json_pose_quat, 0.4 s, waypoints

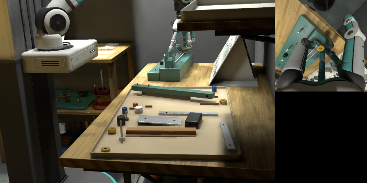R 520 474 88, 1 0 -100, 96 -27 0, 21, tips 0 -18 146, 89 -29 145, 8 16 146, -8 18 146, -95 -31 143. Base. Camera 765 -1410 438, -24 93 -29, 97 24 -6
{"arm": {"position": [0.520, 0.474, 0.088], "rotation": [0.001, 0.798, 0.603, 0.002], "gripper": 0.021, "thumb": [0.000, -0.018, 0.146], "index": [0.089, -0.029, 0.145], "middle": [0.008, 0.016, 0.146], "ring": [-0.008, 0.018, 0.146], "little": [-0.095, -0.031, 0.143]}, "base": [0.000, 0.000, 0.000]}

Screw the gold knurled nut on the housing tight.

{"arm": {"position": [0.519, 0.473, 0.088], "rotation": [0.002, 0.797, 0.603, -0.001], "gripper": 0.032, "thumb": [0.000, -0.025, 0.146], "index": [0.098, -0.032, 0.140], "middle": [0.012, 0.021, 0.146], "ring": [-0.015, 0.022, 0.146], "little": [-0.102, -0.033, 0.138]}, "base": [0.000, 0.000, 0.001]}
